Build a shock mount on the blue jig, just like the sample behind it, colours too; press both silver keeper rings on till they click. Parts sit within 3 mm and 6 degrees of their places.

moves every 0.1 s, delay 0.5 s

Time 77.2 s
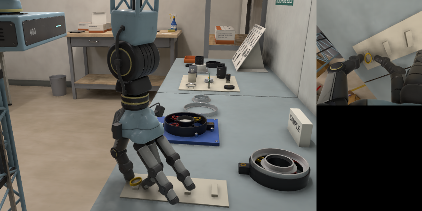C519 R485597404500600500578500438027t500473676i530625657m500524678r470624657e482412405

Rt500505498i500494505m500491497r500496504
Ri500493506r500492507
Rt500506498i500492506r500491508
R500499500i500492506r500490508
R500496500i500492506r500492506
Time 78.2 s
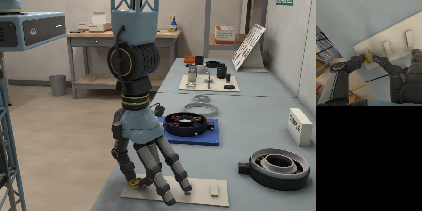C519 R485597404500600500578501438016t500479675i530613666m500519678r470612668e482412405

R527488546499474500500
R528493547500470500500i500503498r500504497
R527494547501467500500t500503499i500501499m500495498
R527494547500465500500t500504499i500499500m500494498r500503498
R528494547500464500500i500497502m500493498r500500499
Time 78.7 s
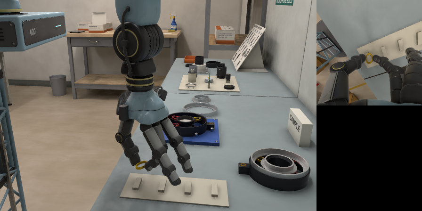C519 R491587413500600500585500447017t500479676i530606670m500519678r470612667e481402421

R528495548500465500500t500505499i500494504r500498502
R529495547500468500500t500506498i500493504m500492497r500495503
R529496548500472500500i500492504r500492505
R529498549500476500500i500494503r500492505
R527503546501483500500i500495503r500492505
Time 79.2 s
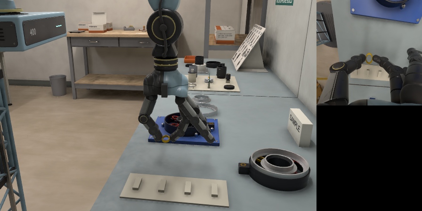C519 R507582441500600500599500512017t500479676i530608669m500519678r470614666e485400443

R523508541501492500500i500496502r500493504
R516513530
R508515515t500504499i500501499m500495499r500498501
R502513504t500503499i500506497m500496499r500501499
R501506499i500508496m500497499r500504497
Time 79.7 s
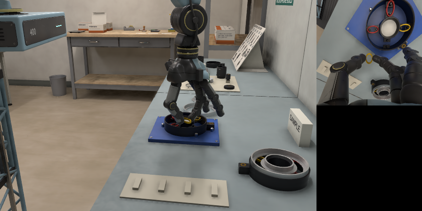C519 R523581467500600500581501558016t500479676i530598675m500519677r470604672e488402458

R500502500i500509495m500496499r500506496
Ri500508496r500507496
Ri500506497
R500500499i500504498r500504498
hold
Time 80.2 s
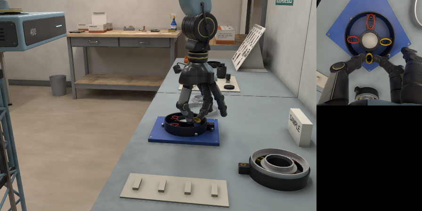C519 R528587475499600500581501559017t500479676i530599674m500519678r470601674e493408464

hold
hold
R499501499
R498502499
R498503499
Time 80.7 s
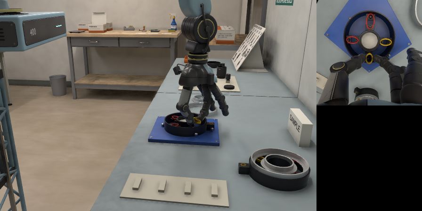C519 R528588475500600500581500559017t500479676i530610669m500520678r470610669e493409464

R499504500
R500505500
R500505500
R500503500
R500503500
hold
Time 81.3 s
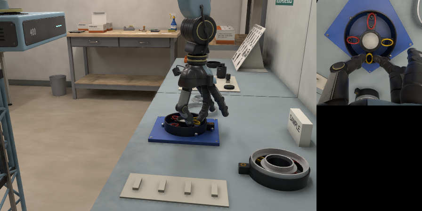C519 R527589475500600500581500559017t500479676i530610669m500520678r470610668e494410464

R499503500
R500503500
R500504500500501500500
hold
R500501500
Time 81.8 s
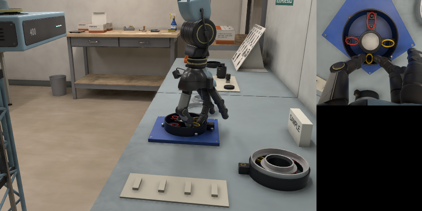C519 R527591475500600500581500559017t500479676i530610669m500520678r470610668e495411465

hold
hold
Rt500501500m500498499
Rt500499500m500499500
Rm500501500
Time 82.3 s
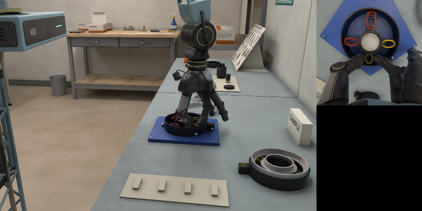C519 R527593475500600500581500558017t500479676i530610669m500520678r470610668e496412465

Rt500499500
Rt500499500m500501500
Rt500498500m500502500
hold
Ri500504497r500504497
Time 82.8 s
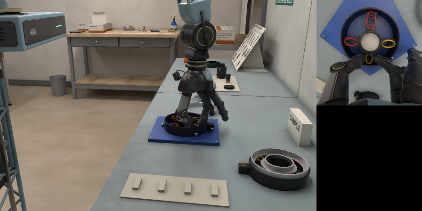C519 R527592475500600500581500559019t500478676i530610669m500520678r470610668e496412465

Ri500509493r500509493
Ri500511492r500511492
Ri500509493r500510493
Ri500506495r500506495
hold
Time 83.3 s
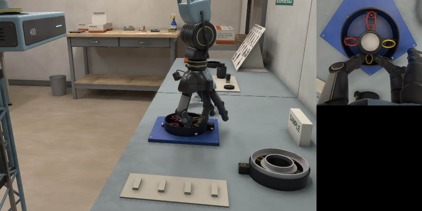C519 R527593475500600500581500559023t500476676i530611668m500522678r470611668e496412465

R500493500i500504496r500503498
R499482501
R501475510500501500500t500497500m500503500r500502498
R505474525500503500500t500493500i500504496m500506500
R509480540500505500500t500490500i500505496m500509500
R510490548499507500500t500489500m500511500
